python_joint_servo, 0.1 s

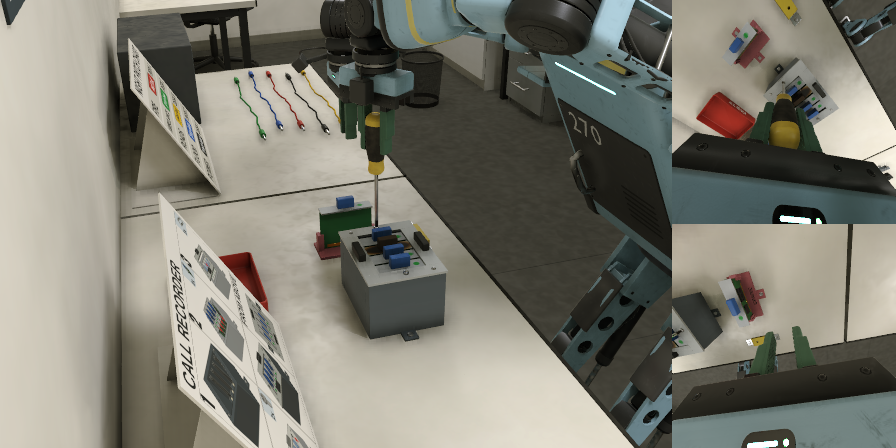R joints 121 58 -88 112 -84 96 -127, 463 -289 200, 0 0 -100, 1 -100 0, 24. L joints 147 -3 -113 77 -53 77 103, 477 -65 260, 1 1 -100, -56 83 0, 29. Torso joints 420. Base. Camera 794 965 702, -20 -85 -48, -97 25 -4
right.servo_j([2.112, 1.014, -1.530, 1.947, -1.468, 1.669, -2.208])
right.gripper.move(0.024)
left.servo_j([2.574, -0.048, -1.970, 1.352, -0.918, 1.344, 1.797])
left.gripper.move(0.029)
torso.move(0.420)
base.move(0.000, 0.000, 0.000)

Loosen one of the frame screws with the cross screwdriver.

right.servo_j([2.112, 1.012, -1.530, 1.943, -1.468, 1.669, -2.211])
left.servo_j([2.578, -0.062, -1.999, 1.347, -0.894, 1.329, 1.941])
left.gripper.move(0.000)
